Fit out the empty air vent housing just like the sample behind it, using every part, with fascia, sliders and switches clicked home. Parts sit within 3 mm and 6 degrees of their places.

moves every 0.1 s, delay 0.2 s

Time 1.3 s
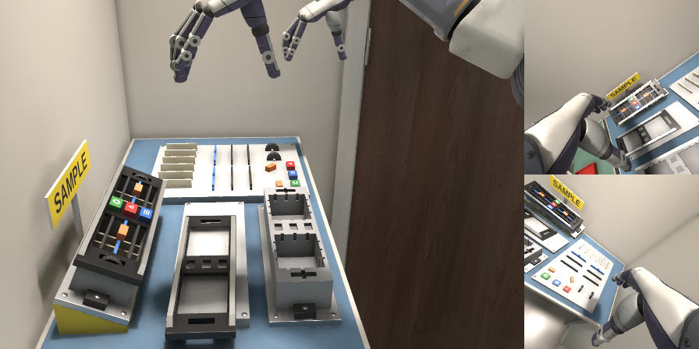C526 R531561522500600500400500495096t515488623i521606624m504606625r487607622l472604602e629538550 L490542411500600500600500505096t515512623i521394624m504394625r487393622l472396602e574529365

hold
Lm500502500
Li498500500m500519499r500511501l500502501
Li496500500m500544485r500542494l502524507
Li495500500m501555462r502563467l506554496
Lm502540456r503550448l507561468
Li498500500l505538455
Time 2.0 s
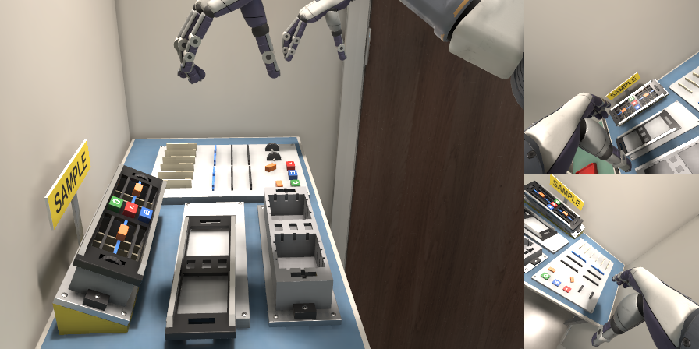C526 R531561522500600500400500495096t515488623i521606624m504606625r487607622l472604602e629538550 L490542411500600500600500505085t515512623i518395624m504428617r487423620l473411608e574529365

Lm501504488l501511465
Lm501501494l500500486
Lt500499500i500501500m500500495r500500495l500499494
L503503495500502500500t500488501i500511501
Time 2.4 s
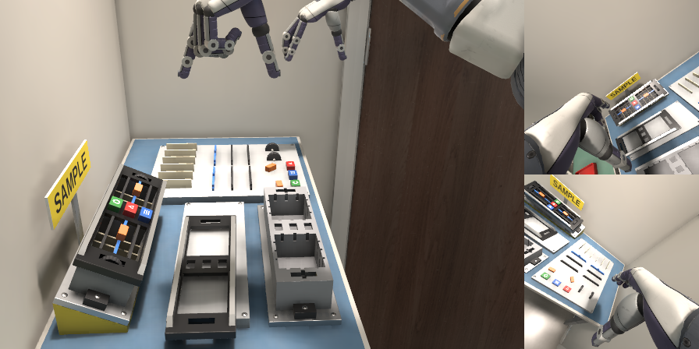C526 R531561522500600500400500495096t515488623i521606624m504606625r487607622l472604602e629538550 L490542411500600500600500505071t515512623i515395624m506456579r490460571l478462564e574529365

L507506487500504500500t500486501i500512501
L512512476500506500500t500485501i500515501
L517516467500509500500t500487500i500514500
L521520459500511500500t500487500i500513500
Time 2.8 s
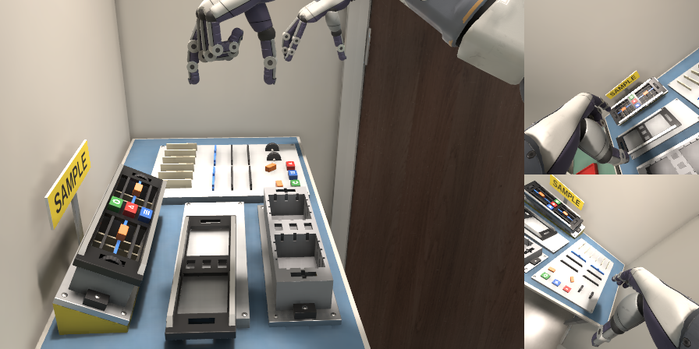C526 R531561522500600500400500495096t515488623i521606624m504606625r487607622l472604602e629538550 L492543408500600500600500502054t515500624i516406625m506456574r490460566l478461560e575529363

L523521455500513500500t500487500i500512500
L524523453501514500500t500489500i500512500
L525524452501514500500t500491500i500512500
L525523452500513500500t500491500i500512500
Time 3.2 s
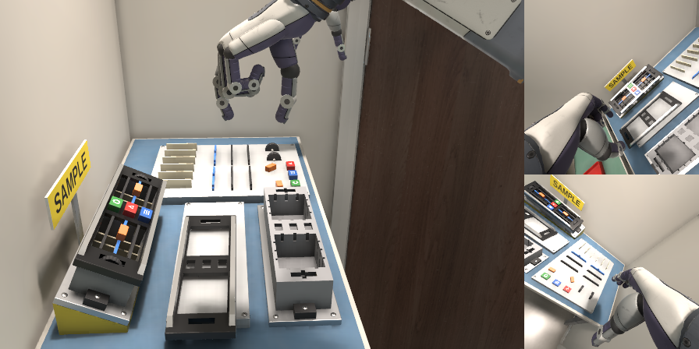C526 R531561522500600500400500495096t515488623i521606624m504606625r487607622l472604602e629538550 L500551391500600499599500486030t515484624i516423625m506456574r490460566l478461560e587532348

L525523452500513500500t500491500i500505500
L523522455500513500500t500491500i500505500
L521520458501512500500t500495499i500507499l500500499
L518517464500510500500t502482494i503522493m500500498r500500498l501499498
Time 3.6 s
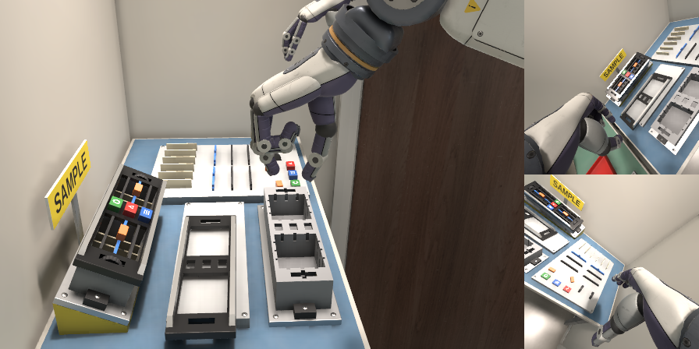C526 R531561522500600500400500495096t515488623i521606624m504606625r487607622l472604602e629538550 L510561372500600500595500468013t515473625i516434625m506457574r490460566l478461560e604530332

L514514472500508499500t500494498i500507498m501500500r500500499l501500500
L509509482500505499500t501485495i502512495m500500498r500499498l500499498
L504504492t499507503i498489504m500500501r500500501l500500501
hold
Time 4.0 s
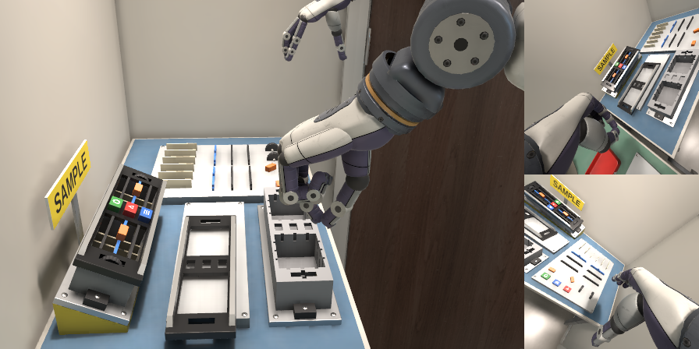C526 R531561522500600500400500495096t515488623i521606624m504606625r487607622l472604602e629538550 L517567359500600500590500455000t516462622i517448622m506457573r490460565l479461559e615525322

hold
hold
hold
R501502495500499499500
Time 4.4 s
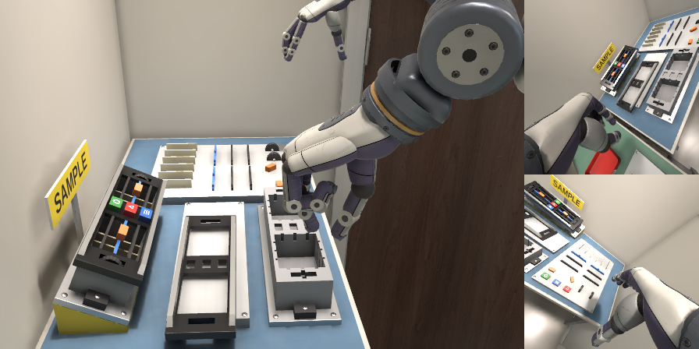C526 R531561522500600500400500495096t515488623i521606624m504606625r487607622l472604602e629538550 L517567358500600500589500455005t515468624i515439626m506456574r490460566l479461560e616524321

R502505484498498498500
R504509469497495497500
R506512454496493496500
R509513439495490494500
R513512425494487493500
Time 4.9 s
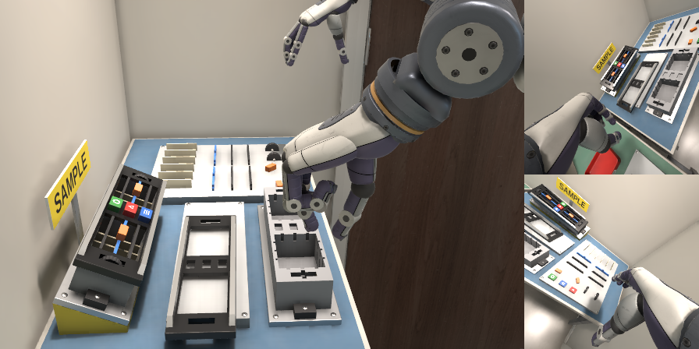C526 R531563516502600498400502492096t515488623i521606624m504606625r487607622l472604602e628539548 L517567358500600500589500455006t515468624i515439626m506456574r490460566l479461560e616524321

R518509415494484493500
R523504409494482493500
R527497408495480494500e474514464
R532492411496479496500e473510465
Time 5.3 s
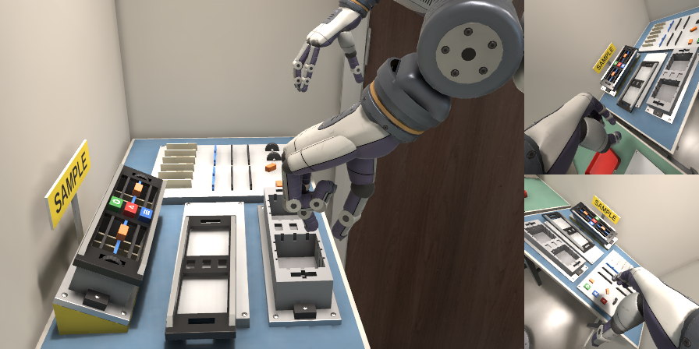C526 R537568487512599492404510475096t515488623i521606624m504606625r487607622l472604602e621545538 L517567358500600500589500455006t515469624i515439626m506456574r490460566l479461560e616524321

R535488416498479498500e474508465
R536486427499480499500e476506466
R536485437499482499500e478503469
R533487450500484500500e481502474
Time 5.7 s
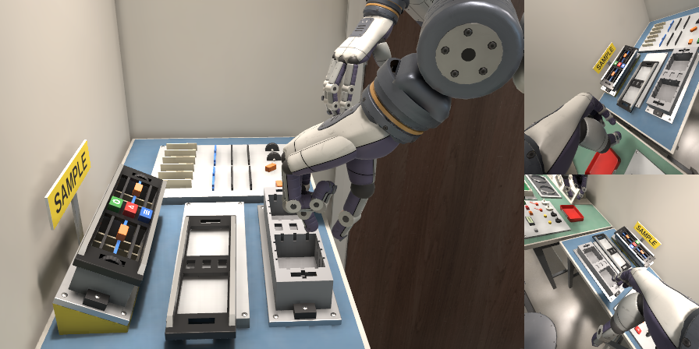C526 R549566452520598492415514449096t515488623i521606624m504606625r487607622l472604602e610550524 L517567358500600500589500455006t515469624i515439626m506456574r490460566l479461560e616524321

R527489463500487501500e485500479
R520492474500490501500e490500485
R512495486e494499491
R505498494500498500500e498500496
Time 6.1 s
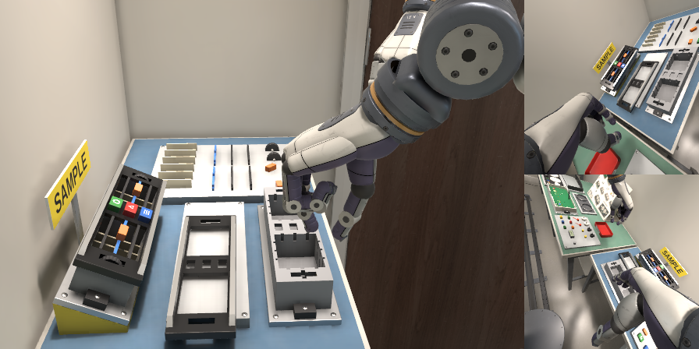C526 R562561431521598498429514431096t515488623i521606624m504606625r487607622l472604602e602551512 L517568358500600500589500455006t515469624i515439626m506456574r490460566l479461560e616524321

hold
hold
hold
B500500498
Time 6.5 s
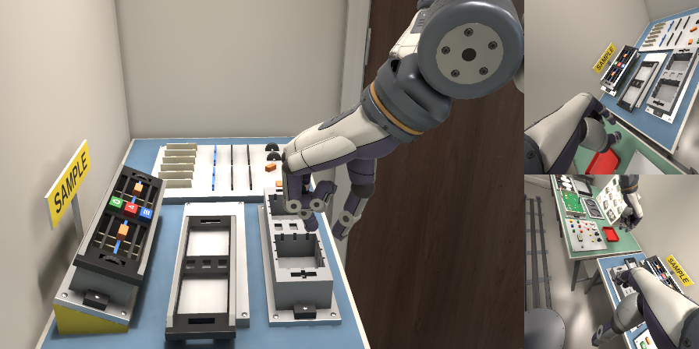C526 R565559427521598499432513427096t515488623i521606624m504606625r487607622l472604602e601551510 L517567358500600500589500455006t515469624i515439626m506456574r490460566l479461560e616524321

B500499491
B500498482
B500497472
B500497463
